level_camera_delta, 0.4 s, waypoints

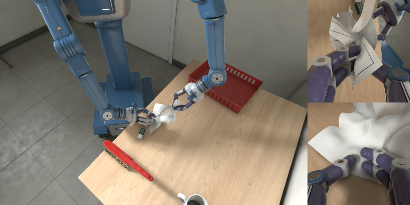R -21 780 500, 92 36 12, 19 -17 -97, 6, tips 0 -12 145, 12 11 147, -12 11 147. L 94 673 492, -65 75 -8, -61 -46 64, 0, tips 0 6 146, 12 -5 147, -12 -2 148. Camera 799, -1 80 61, 100 2 0

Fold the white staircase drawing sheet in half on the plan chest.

R500504501501500501504t500500500i500500500m500507502 L520502512511481507500t500482491i500514494m500515493
